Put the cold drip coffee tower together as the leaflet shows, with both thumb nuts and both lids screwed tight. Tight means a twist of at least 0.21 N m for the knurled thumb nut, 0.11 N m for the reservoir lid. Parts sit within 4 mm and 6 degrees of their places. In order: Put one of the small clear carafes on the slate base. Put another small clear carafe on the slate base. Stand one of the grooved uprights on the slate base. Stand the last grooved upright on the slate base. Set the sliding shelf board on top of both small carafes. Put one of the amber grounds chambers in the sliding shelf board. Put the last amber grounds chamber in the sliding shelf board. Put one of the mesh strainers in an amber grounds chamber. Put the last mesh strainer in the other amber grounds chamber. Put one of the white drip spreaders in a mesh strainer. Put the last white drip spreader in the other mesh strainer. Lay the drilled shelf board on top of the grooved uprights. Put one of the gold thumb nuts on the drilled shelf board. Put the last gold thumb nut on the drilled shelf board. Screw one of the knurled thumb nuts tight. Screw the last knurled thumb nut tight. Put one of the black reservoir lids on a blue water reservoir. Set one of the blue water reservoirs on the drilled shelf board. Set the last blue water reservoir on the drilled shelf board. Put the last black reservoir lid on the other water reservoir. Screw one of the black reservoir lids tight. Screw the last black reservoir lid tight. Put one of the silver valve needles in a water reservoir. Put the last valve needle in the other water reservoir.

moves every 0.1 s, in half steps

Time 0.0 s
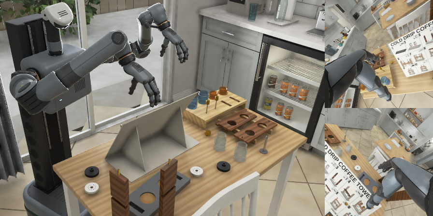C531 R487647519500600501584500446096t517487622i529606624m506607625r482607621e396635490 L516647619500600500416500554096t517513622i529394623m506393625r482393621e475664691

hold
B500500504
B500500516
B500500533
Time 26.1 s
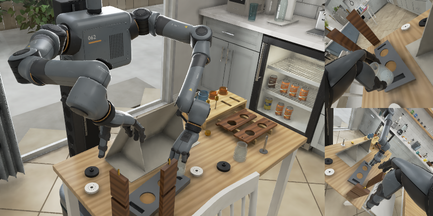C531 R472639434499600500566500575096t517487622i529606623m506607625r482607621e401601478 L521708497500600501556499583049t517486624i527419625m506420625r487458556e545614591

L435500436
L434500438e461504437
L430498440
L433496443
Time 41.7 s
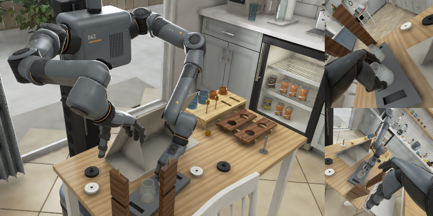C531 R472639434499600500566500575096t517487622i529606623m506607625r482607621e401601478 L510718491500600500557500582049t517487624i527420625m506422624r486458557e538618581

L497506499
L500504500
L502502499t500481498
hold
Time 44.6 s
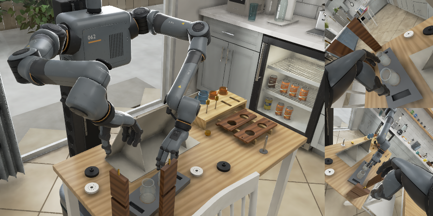C531 R472639434500600500566500575052t517513623i527581625m506581624r484581621e401601478 L513700493500600500556500583083t516504624i528404625m506403624r487460566e542607585

Re500498500 L563458546e528470556
L571470551500496500500
L576478554502494499500
L574482554
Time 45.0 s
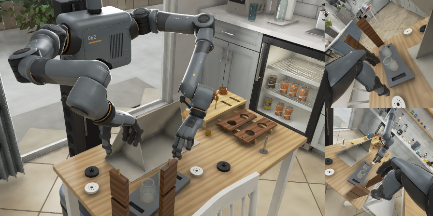C531 R472639434500600500566500575052t517513623i527581625m506581624r484581621e401600478 L528694504501600500553500585083t516504624i528404625m506403624r487460566e548602598

R498508501 L574482554501496502500
R499518503 L572482555501494502500e513492561
R497530503 L571484558502490499500
R492540503500502500500 L569486558502486499500
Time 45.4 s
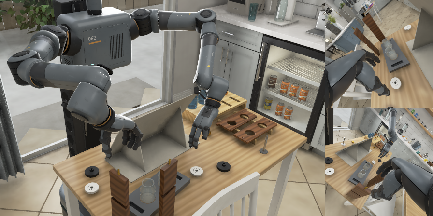C531 R472643435499600500566500575052t517513623i527581625m506581624r484581621e400603478 L542690514500600500549500587083t516504624i528404625m506403624r487460566e551600612

R491546503 L565488564500480500500
R493548505 L562488569500476500500e500476566
R495548504 L562488574500474500500
R495550504 L560488574503472501500
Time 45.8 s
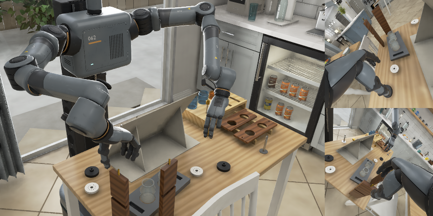C531 R470655435499600500567500575052t517513623i527581625m506581624r484581621e397607478 L558687531500600500532500595083t516504624i528404625m506403624r487460566e551596627

R498550505 L559488572503472501500
R499550503500502500500 L559488571500472500500e486478558
R500550500 L556488569500472500500
R500548500 L555488566500474500500
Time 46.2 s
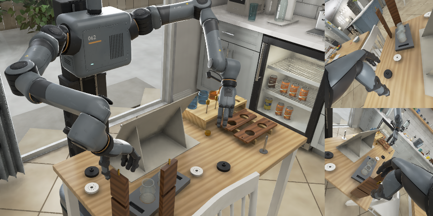C531 R470666436499600500567500574052t517513623i527581625m506581624r484581621e396611478 L570685546500600500511500599083t516504624i528404625m506403624r487460566e548592641

R500542500 L552490562502476499500
R502536499 L550492557502476499500
R500526500 L543494551500480500500
R500516500 L537494544500484500500
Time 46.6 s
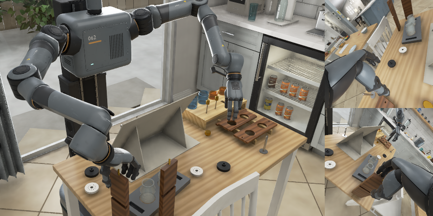C531 R470673436499600500567500574052t517513623i527581625m506581624r484581621e397615478 L580683558500600500495500600083t516504624i528404625m506403624r487460566e545590650

R500506500 L530494536500486500500
L523498530500488500500
L518498521502492499500
L511498513502496499500
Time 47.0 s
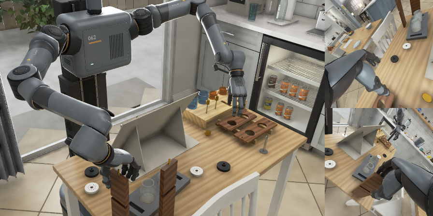C531 R470673436499600500567500574052t517513623i527581625m506581624r484581621e397615478 L584682564500600501487499599083t516504624i528404625m506403624r487460566e543590653

L505498507500498500500
hold
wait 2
R503500501t500505500i500495500m500495500r500495500
hold
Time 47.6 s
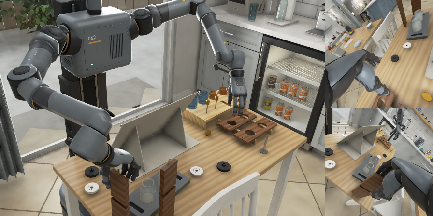C531 R470673436499600500567500574050t517513623i527580625m506580624r484580621e397615478 L585682565500600500486500599083t516504624i528404625m506403624r487460566e543590654

R503498501t500505500i500495500m500495500r500495500
R501498502t500504500i500495500m500495500r500495500
Rt500504500i500495500m500496500r500495500
Rt500504500i500495500m500496500r500495500
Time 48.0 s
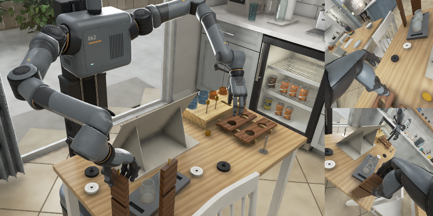C531 R471673436499600500567500574037t517519624i526573625m506573624r485573621e397615478 L585682565500600500487499599083t516504624i528404625m506403624r487460566e543590654

Rt500504500i500495500m500496500r500495500
Rt500504500i500495500m500496500r500495500
Rt500504500i500495500m500496500r500495500
Rt500504500i500495500m500496500r500495500
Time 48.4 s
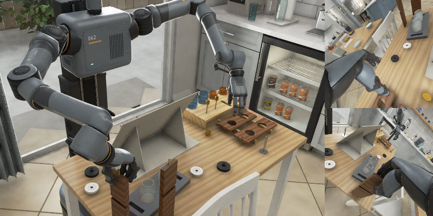C531 R471673436499600500567500574027t517524624i525567625m506568624r486567621e397615478 L585682565500600500487499599083t516504624i528404625m506403624r487460566e543590654

Rt500504500i500495500m500496500r500495500
Rt500504500i500495500m500496500r500495500
Rt500504500i500495500m500496500r500495500
Rt500505500i500495500m500496500r500494500
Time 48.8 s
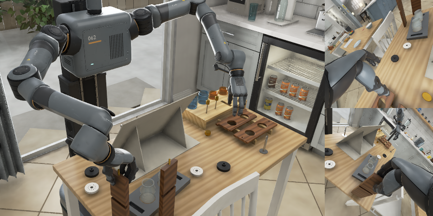C531 R471673436499600500567500574017t517528624i525561625m506563624r486561621e397615478 L585682565500600500487499599083t516504624i528404625m506403624r487460566e543590654

Rt500505500i500495500m500496500r500494500
Rt500500499i500499500m500495500r500499500
Rt500500499m500495500
Rm500495500
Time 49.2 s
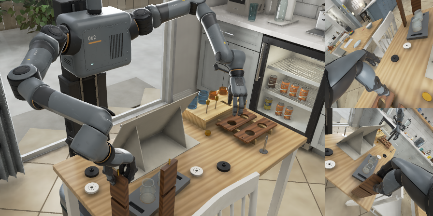C531 R471673436499600500567500574014t517528624i525559625m506558625r486559622e397615478 L585682565500600500487500599083t516504624i528404625m506403624r487460566e543590654

Rt501508499i500495499m500500499r500498499
Rt502520495i499489497m500497498r500497499
Rt503530489i499484493m500494496r500496498
Rt504531487i499482492m500492496r500495498
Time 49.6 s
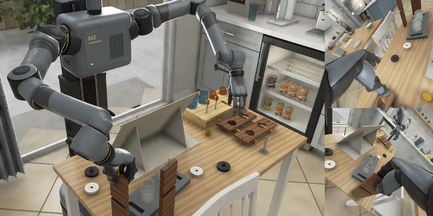C531 R471673436499600500567500574011t517531623i524558625m506558624r486558621e397615478 L585682565500600500487499599083t516504624i528404625m506403624r487460566e543590654

Rt504531487i498481492m500491496
hold
hold
hold
R500494500
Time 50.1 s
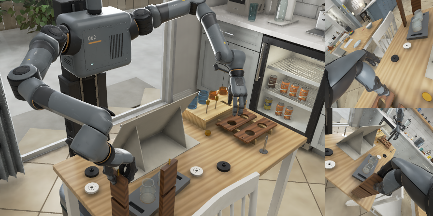C531 R471673436499600500567500574010t517531623i524558625m506558624r486558621e397615478 L585682565500600500487499599083t516504624i528404625m506403624r487460566e543590654

R498486501e496486499
R501472502
R501462502
R499452503
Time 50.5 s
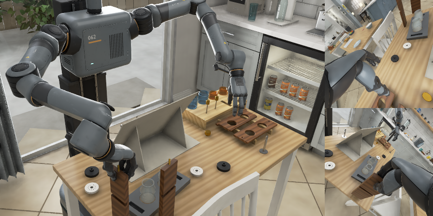C531 R471668436499600500567500574010t517531623i524558625m506558624r486557621e396612478 L585682565500600501487499599083t516504624i528404625m506403624r487460566e543589654

R499442503
R499432503
R497426503
R503420508
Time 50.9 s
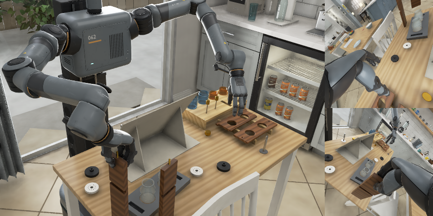C531 R470654437499600500567500574010t517531623i524558625m506558624r486558621e395608478 L585682565500600501487499599083t516504624i528404625m506403624r487460566e543589654

R512422515e502466499
R526444533500498500500
R539466552
R548486564500498500500
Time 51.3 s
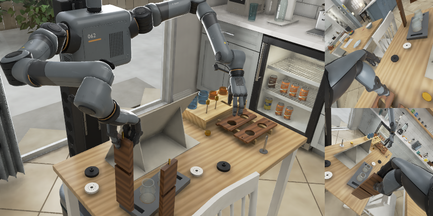C531 R476642443499600500567501575010t517531623i524558625m506558624r486557621e395603478 L585682565500600501487499599083t516504624i528404625m506403624r487460566e543588653

R550494565
R549500568500498500500e508498499
R547498566
R547496568
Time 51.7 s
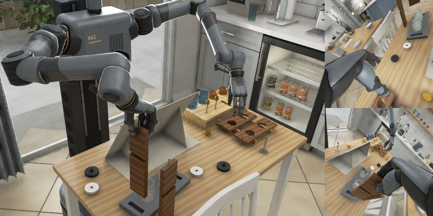C531 R486642457499600500566501575010t517531623i524558625m506558624r486557621e396603478 L585683565500600501487499599083t516504624i528404625m506403624r487460566e543590654

R549496572502498499500
R544500569t503530488i498480491r500496499e517498500
R545500569499498498500 Le501496497
R545498567499498498500
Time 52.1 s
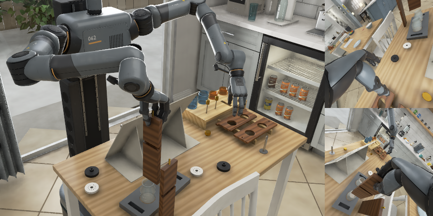C531 R496642473499600500565501576010t517531623i524558625m506558624r486558621e400603478 L585682565500600501487499599083t516504624i528404625m506403624r487460566e543589654

R545496569500498500500
R544498569500498500500
R545496569
R548498570500498500500
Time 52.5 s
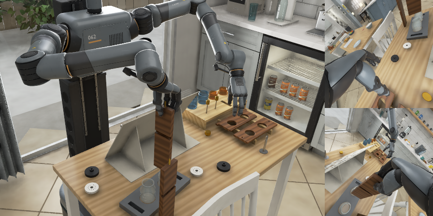C531 R506642488499600500564501577010t516531623i524558625m506558624r486558621e407603478 L585682565500600501487499599083t516504624i528404625m506403624r487460566e543589653

R547500568500498500500
R547506566
R543516561499498498500e541502509
R531536540 Le500500500
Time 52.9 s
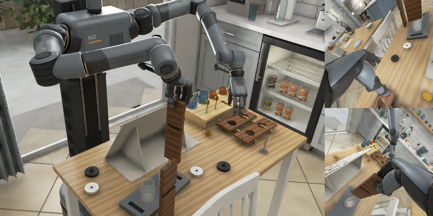C531 R516643502499600499563501578010t516531623i524558625m506558624r486558621e416604480 L585682565500600500487500599083t516504624i528404625m506403624r487460566e543589654

R517554519
R506560506
R498558501
R498546501
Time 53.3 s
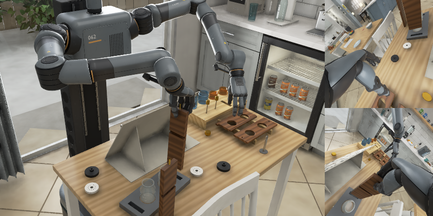C531 R519656504499600499563501578010t516531623i524558625m506558624r486558621e418608481 L585682565500600501487499599083t516504624i528404625m506403624r487460566e543589653

R499540503
R499532503500500500500
R500526500
R499518498
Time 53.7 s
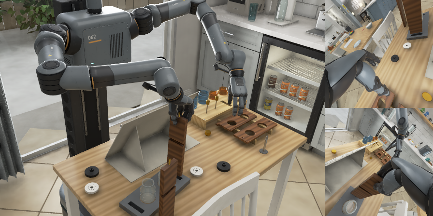C531 R519663505499600500563501578010t516531623i524558625m506558624r486558621e418612481 L585682565500600500487500599083t516504624i528404625m506403624r487460566e543589653

R499514498
hold
R498500501
hold
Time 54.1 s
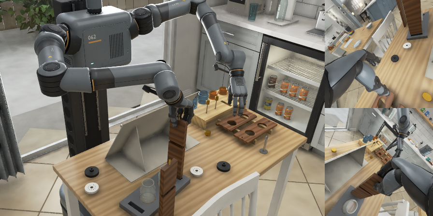C531 R519665504499600500562501578010t516531623i524558625m506558624r486558621e418613481 L585682565500600500487499599083t516504624i528404625m506403624r487460566e543589654

hold
hold
R500500500
hold
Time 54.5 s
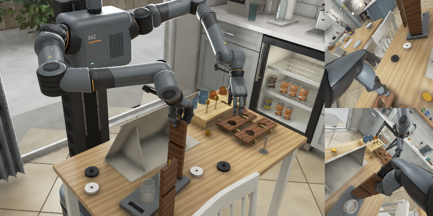C531 R519665504499600500563501578010t516531623i524558625m506558624r486558621e418613481 L585682565500600500487499599083t516504624i528404625m506403624r487460566e543589654

R500502500502500499500
R497502499
R497502499t504530488i498480491r500495498
R497502499501500497500
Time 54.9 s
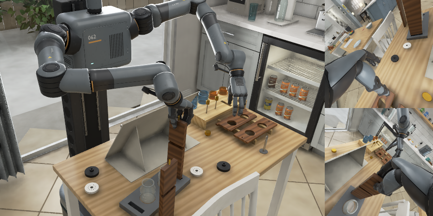C531 R518666504499600501563500578010t516531623i524558625m506558624r486558621e418614481 L585682565500600500487499599083t516504624i528404625m506403624r487460566e543589654

hold
R498500501
R500500500
hold
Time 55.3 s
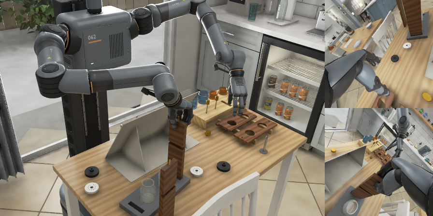C531 R518667504500600501563499578010t517531623i524558625m506558624r487557621e417614481 L585682565500600500487499599083t516504624i528404625m506403624r487460566e543589654

hold
hold
hold
R499500503
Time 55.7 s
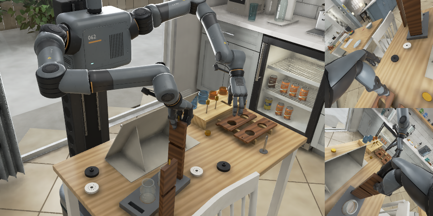C531 R518667504500600501563499578010t517531623i524558625m506558624r487557621e417614481 L585682565500600500487499599083t516504624i528404625m506403624r487460566e543589654

R498500505
R499500503
R500500500
R500502500
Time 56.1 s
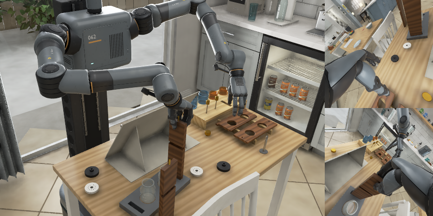C531 R518667504500600501563499578010t517531623i524558625m506558624r487557621e417614481 L585682565500600500487499599083t516504624i528404625m506403624r487460566e543589654

R500504500
R500504500
R498504501
R498504501
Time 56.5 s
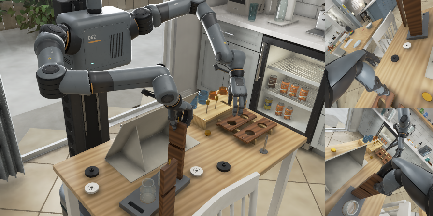C531 R518668505500600501563499578010t517531623i524558625m506558624r487557621e417615481 L585682565500600500487499599083t516504624i528404625m506403624r487460566e543589654

hold
R500502500
R500504500
R500506500
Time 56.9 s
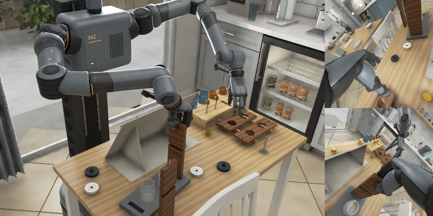C531 R518670504500600501563499578010t517531623i524558625m506558624r487557621e417615481 L585682565500600500487499599083t516504624i528404625m506403624r487460566e543589654

R500506500
R500506500
R498504501
R498504501
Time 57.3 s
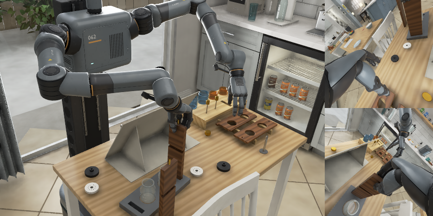C531 R518671504500600501563499578010t517531623i524558625m506558624r487557621e417616481 L585682565500600500487499599083t516504624i528404625m506403624r487460566e543589654

R500504500
R500504500
R498506501
R498508501
R498510501
R500498500t504529488i498479490
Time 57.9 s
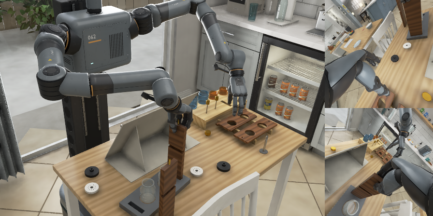C531 R518671504500600501563499578010t517531623i524557625m506558624r487557621e417617481 L585682565500600500487500599083t516504624i528404625m506403624r487460566e543589653

hold
hold
hold
R498500501
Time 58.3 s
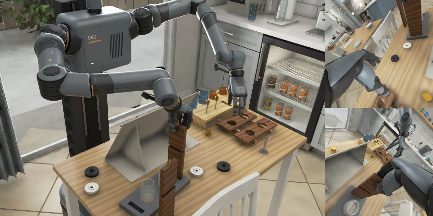C531 R518671504500600501563499578010t517531623i524557625m506558624r487557621e417617481 L585682565500600500487499599083t516504624i528404625m506403624r487460566e543589653

hold
R498502501
R500508500
R500512500
R498514501
R497516499
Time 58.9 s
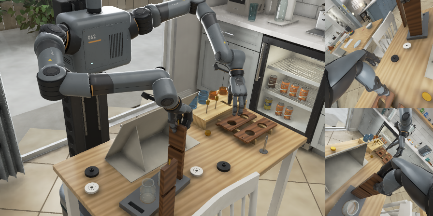C531 R518671505501600501563499578010t516531623i524557625m506557624r487557621e417617481 L585682565500600500487500599083t516504624i528404625m506403624r487460566e543589653

hold
R497518499
hold
hold
hold
R497520499
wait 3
R499506498
R497512499
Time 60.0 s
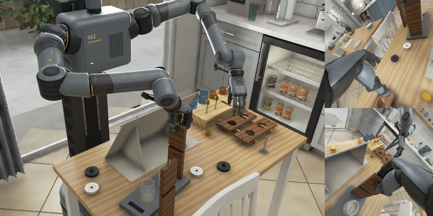C531 R518671505500600501563499578010t516531623i524557625m506557624r487557621e417617481 L585682565500600500487500599083t516504624i528404625m506403624r487460566e543589653

hold
R497510499
R497508499
R500506500
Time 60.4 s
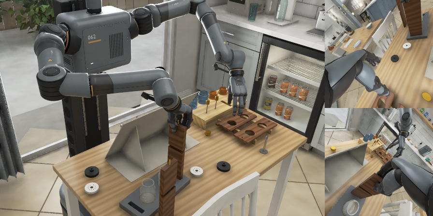C531 R518671505500600501563499578010t516531623i524557625m506557624r487557621e417617481 L585682565500600500487500599083t516504624i528404625m506403624r487460566e543589654

hold
hold
R497506499
hold
Rt505530488m500493497
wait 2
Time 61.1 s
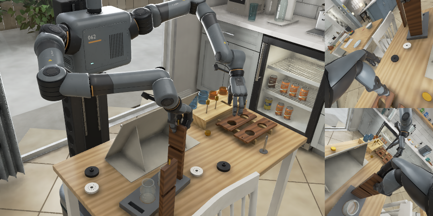C531 R518671505500600501563499578010t517531623i524557625m506557624r487557621e417617481 L585682565500600500487500599083t516504624i528404625m506403624r487460566e543589654

R498502501
R498500501
R500498500
R500494500
R500492500
R500490500
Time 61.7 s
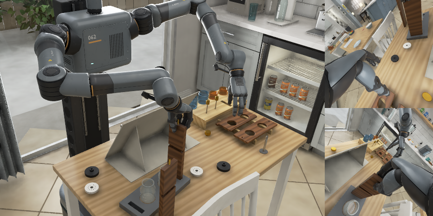C531 R518671504500600501563499578010t517531623i524557625m506557624r487557621e417617481 L585682565500600501487499599083t516504624i528404625m506403624r487460566e543589654

hold
R500494500
hold
hold
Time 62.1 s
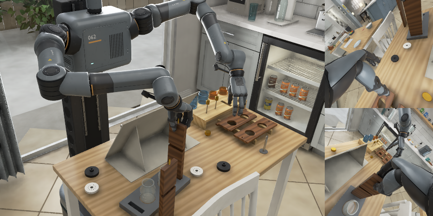C531 R518670504500600501563499578010t517531623i524557625m506557624r487557621e417616481 L585682565500600500487499599083t516504624i528404625m506403624r487460566e543589654

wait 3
R500500500
R500502500
R500506500
R500506500
R498504501
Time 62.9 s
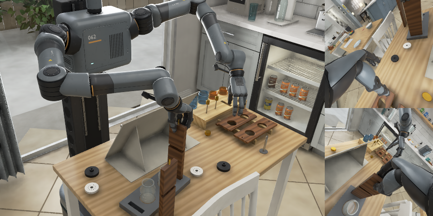C531 R519671504500600501562499578010t517531623i524557625m506557624r487557621e417617481 L585682565500600500487499599083t516504624i528404625m506403624r487460566e543589654

R498504501
R500504500
R500504500
R498506501
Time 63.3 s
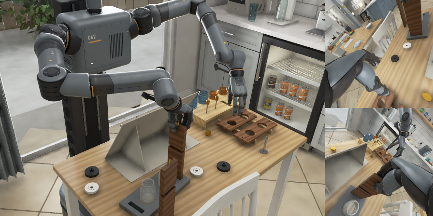C531 R519671504500600501563499578010t517531623i524557625m506557624r487557621e417617482 L585682565500600500487500599083t516504624i528404625m506403624r487460566e543589654

R498508501
R497510499
R500500500
hold
R500500500
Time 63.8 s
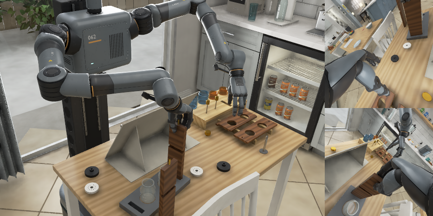C531 R519671505500600501563499578010t517531623i524557625m506557624r487557621e417617482 L585682565500600501487499599083t516504624i528404625m506403624r487460566e543589653

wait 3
Rt503525491i499482492m500494498r500497499
Rt501511497i499492497m500497499r500499500
Rt500499500i500501500m500501500r500501500
Rt500499500i500501500r500501500
Rt500499500i500502500m500502500r500502500
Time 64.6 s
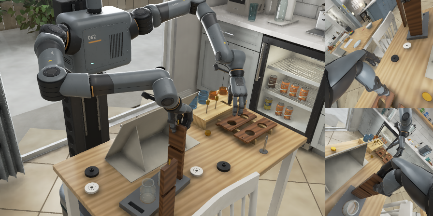C531 R518671505500600501563499578014t517528624i525559625m506559624r486558621e417617481 L585682565500600500487500599083t516504624i528404625m506403624r487460566e543589654

R499502498t500499500i500502500m500502500r500503500
Rt500496500i500505500m500505500r500505500
Rt500491500i501512500m500511500r499509500
Rt500488500i501516500m500513500r499514500
